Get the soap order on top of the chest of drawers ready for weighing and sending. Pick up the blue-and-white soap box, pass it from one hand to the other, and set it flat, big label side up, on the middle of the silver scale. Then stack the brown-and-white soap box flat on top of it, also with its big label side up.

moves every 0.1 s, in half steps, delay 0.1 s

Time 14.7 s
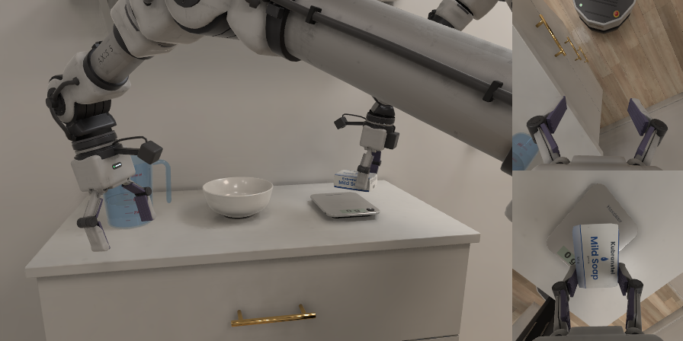C513 R562561484486599510550499587060e617448457 L452559401528596500464510407096e494480354

R436490445498460503500 L558510546498474469500
R438490446499462502500 L557510544498474469500
R436488445499462502500 L558510546498474469500
R436488445498460503500 L557510544500474470500
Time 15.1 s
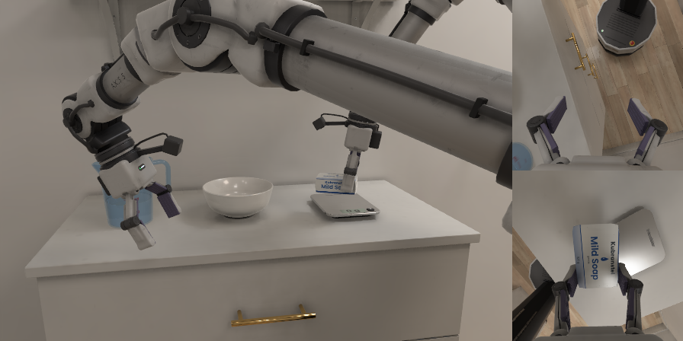C513 R549559474484599505525499597060e599444444 L464561411548588504484513402096e494489359

R438488446498460503500 L557510544500474470500
R439490448498460503500 L557510544498474469500
R436490448498462503500 L557508544498472469500
R436490445498462503500 L558510546498472469500
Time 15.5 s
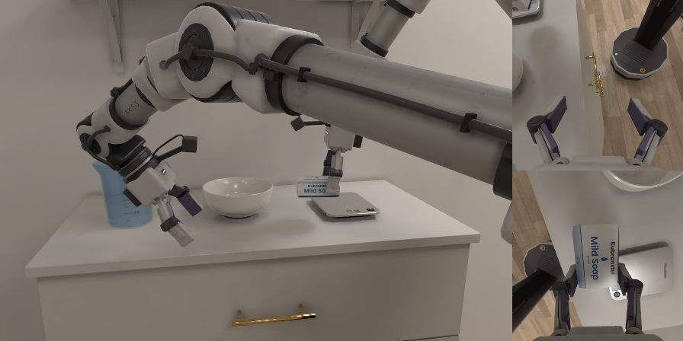C513 R536557463483599500497499600060e585444430 L475564421563576513505512401096e495496363

R436492445498462503500 L556508546497474470500
R438502446498460503500 L556508546497474470500
R446532455498466503500 L554508545499474472500
R457562463498474503500 L552510541500474473500
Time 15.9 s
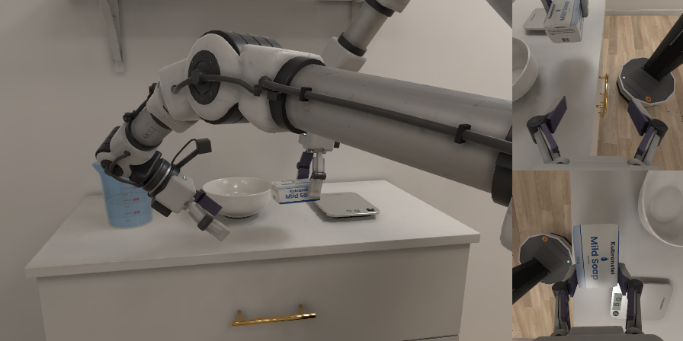C513 R523557452484599495470499595060e573448419 L486566431574563523525506403096e497500366

R475576477499484502500 L544506538501478476500
R488572489499492502500 L536504529500482480500
R498556496 L523502517
R501538498 L509500504501496496500
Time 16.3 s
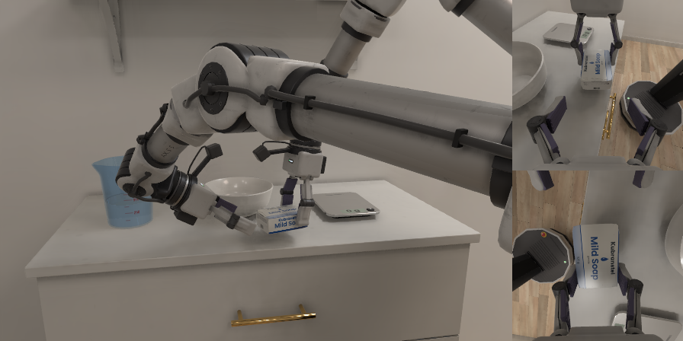C513 R518572449484598493461500592060e565457421 L494568438579551534539500408096e499502368

R502520497
hold
hold
L502498497
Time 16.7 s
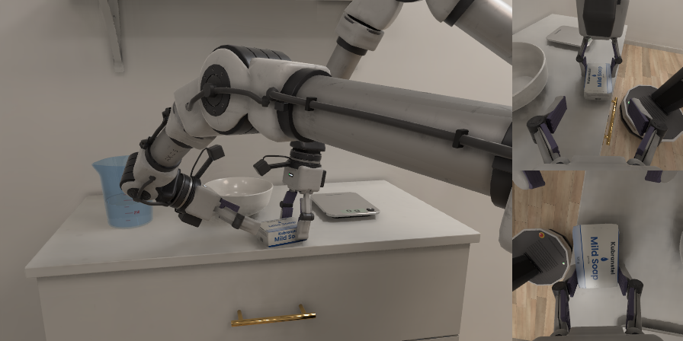C513 R518576449484598493461500592060e564459422 L495568439580550534540500408096e499503368

hold
R501500498500500500536
hold
hold
hold
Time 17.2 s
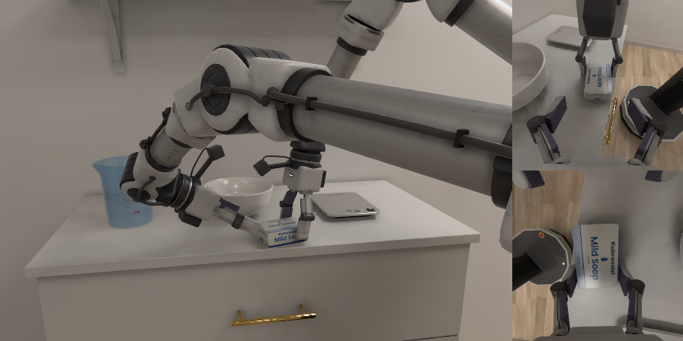C513 R518576449484598493461500592082e563459422 L495568439580550534540500408096e499502368

hold
hold
R502492497
R503468500
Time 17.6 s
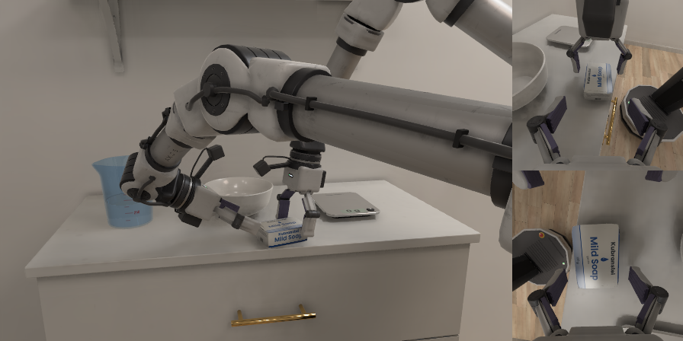C513 R518576449484598493461500592096e564459422 L495568439580550534540500408096e499502368

R504440501499500502500
R499416502498500503500
R492406501496500505500
R484404501497500508500
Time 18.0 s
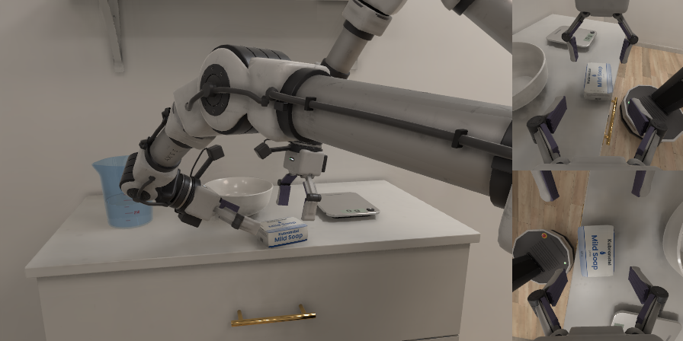C513 R518563449482598492461500592096e571450419 L495568439580550534540500408096e499502368

R483410503497500508500
R483422503498498506500
R487438500496498505500
R493466500498500503500
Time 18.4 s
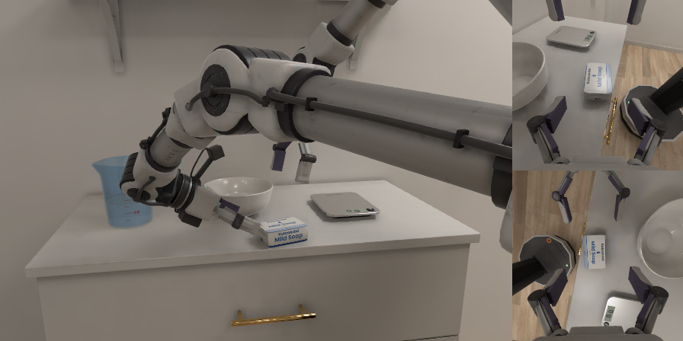C513 R515545450477597490460500592096e577444416 L495568439580550534540500408096e499503368

R498486499
hold
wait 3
R501500498
R500500500
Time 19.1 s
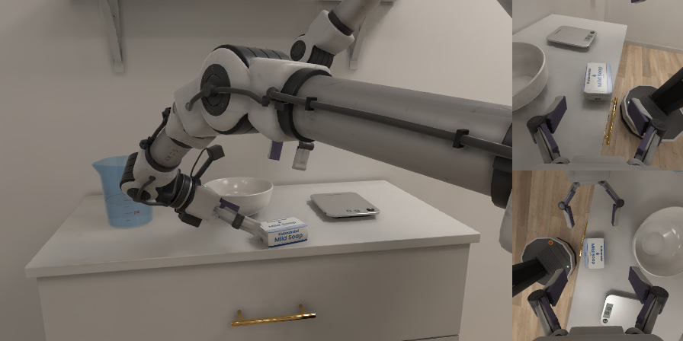C513 R514543450476597489461500592096e578444416 L495568439580550534540500408096e499502368

hold
hold
hold
L521508505
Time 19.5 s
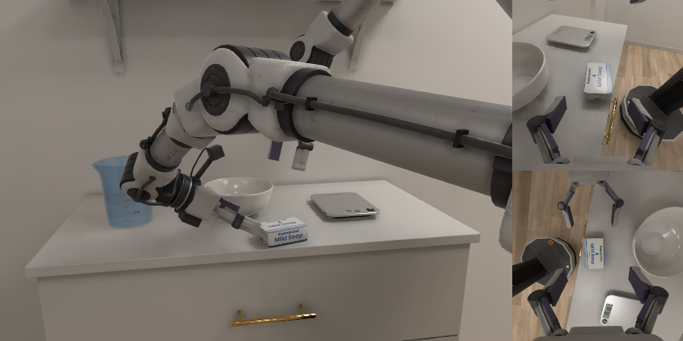C513 R514543450476597489460500592096e578444417 L495568439580550534540500408096e499502368

L539520511
L550526517
L547524517
L539520514
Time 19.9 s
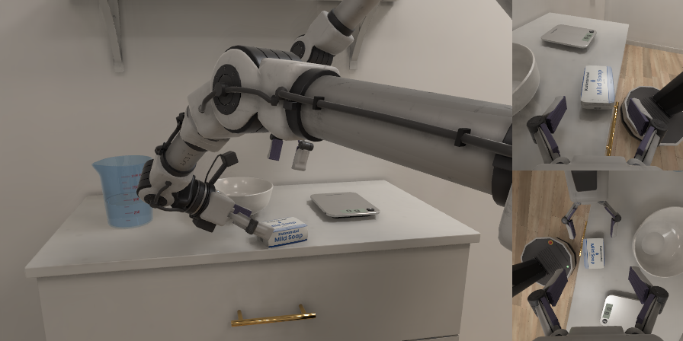C513 R514543450476597489461500592096e578444417 L503573442580550534540500408096e503503372

L528514509
L518508503
hold
hold
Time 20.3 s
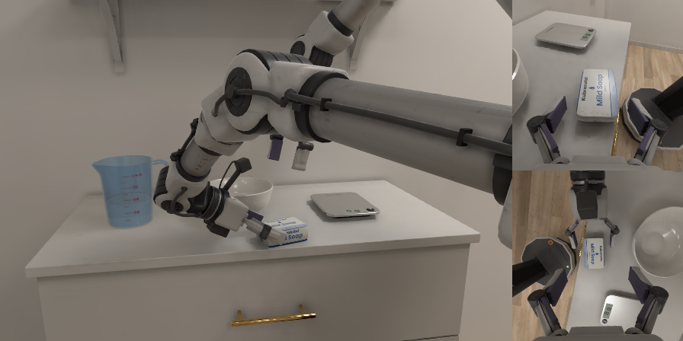C513 R514543450476597489460500592096e578444417 L507575444580550534540500408096e505504373

L500498497500502500460
L500498497500502500460
L502498497500500500460
L502498497500500500468
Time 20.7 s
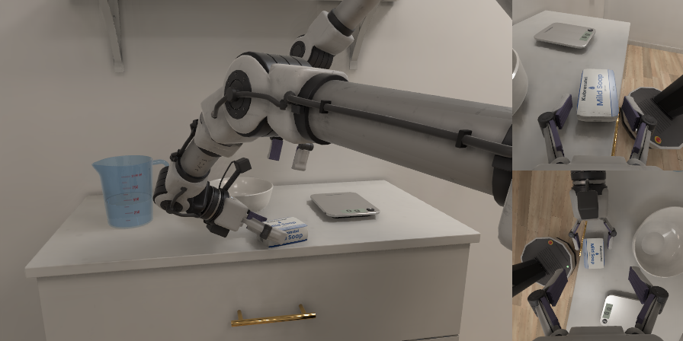C513 R514543450476597489461500592096e578444417 L507575444580550534539500408061e505504373

hold
hold
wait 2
L502466497
L500434497
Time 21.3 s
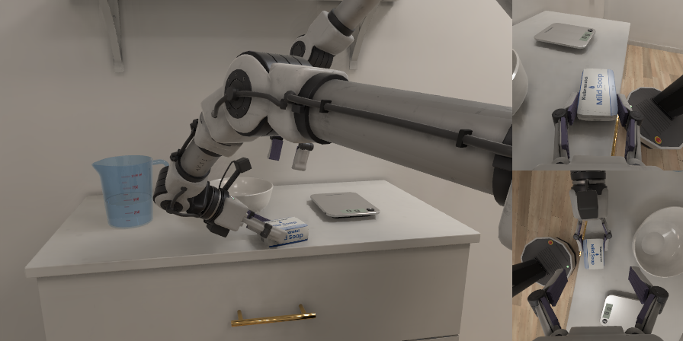C513 R514543450476597489461500592096e578444417 L507575444580550533539500408060e505502373

L492412497
L484412498500500500500
L467434498
L457464498501498498500
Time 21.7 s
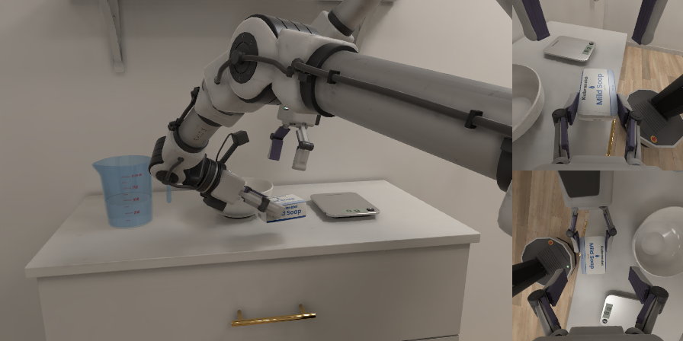C513 R514543450476597489460500592096e578444417 L504558444579551534539500408060e506493371

L468488496
hold
hold
hold
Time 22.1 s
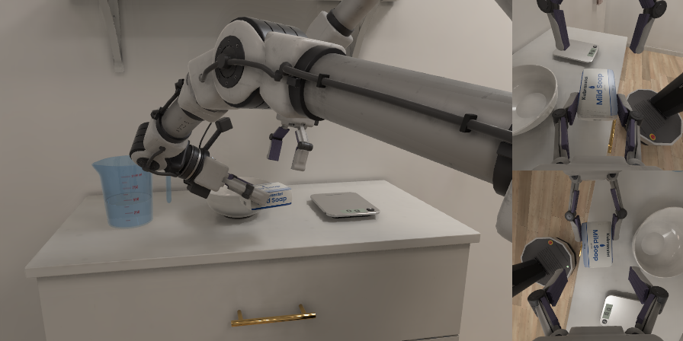C513 R514543450476597489461500592096e578444417 L499556444579550535540500408060e503495370

hold
hold
L504498495
hold
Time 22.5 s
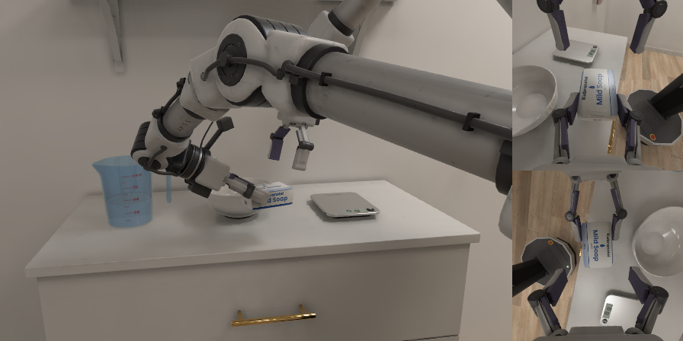C513 R514543450476597489460500592096e578444417 L499556444579550535540500408060e503495370

hold
hold
hold
R496520495
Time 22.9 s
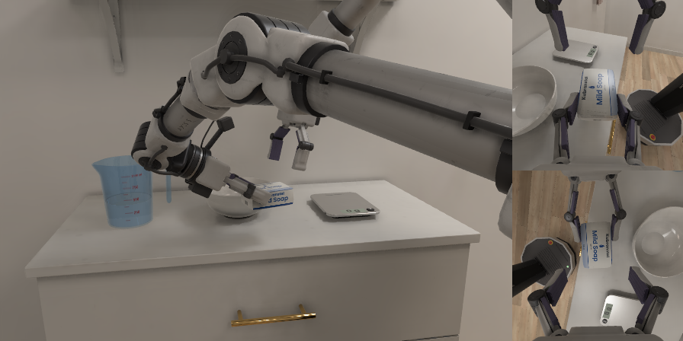C513 R514543450476597489460500592096e578444417 L499555443579550535540500408060e503495370

R493542492
R492552491
R489550492
R490542493
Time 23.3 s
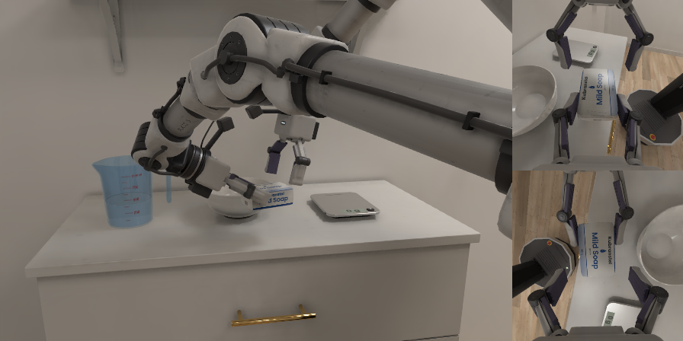C513 R512553449477597489460500592096e572448418 L499556443579550535540500408060e503495370

R495530494
R498514496
R500504497
hold
